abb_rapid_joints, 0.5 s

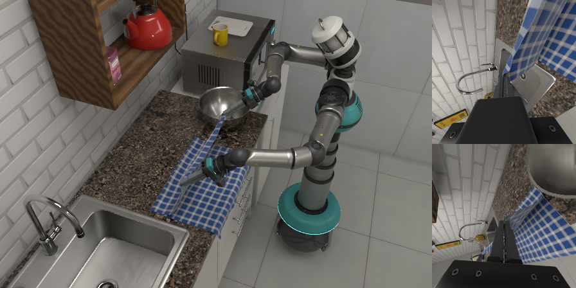R joints 97 -8 -90 94 38 -70 -11, 436 270 1138, 72 49 -50, -41 -28 -87, 2. L joints 79 92 -72 67 89 -39 -91, 446 687 1134, 77 34 -53, -48 -22 -85, 2. Torso joints 277. Camera 8 1523 2241, 25 -67 -70, -93 -36 0
T_ROB_R: MoveAbsJ [96.9,-8.1,-89.7,94.3,38.0,-70.3,-10.6], vmax, fine, tool0;
T_ROB_R: g_MoveTo 1.9;
T_ROB_L: MoveAbsJ [79.0,91.9,-71.6,67.2,88.7,-39.1,-91.1], vmax, fine, tool0;
T_ROB_L: g_MoveTo 1.8;
Set_torso [277.3];

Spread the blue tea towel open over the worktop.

T_ROB_R: MoveAbsJ [98.5,-7.8,-87.6,94.4,39.4,-70.9,-11.5], vmax, fine, tool0;
T_ROB_R: g_MoveTo 0.0;
T_ROB_L: MoveAbsJ [79.8,92.0,-70.3,67.6,87.7,-40.2,-90.8], vmax, fine, tool0;
T_ROB_L: g_MoveTo 0.0;
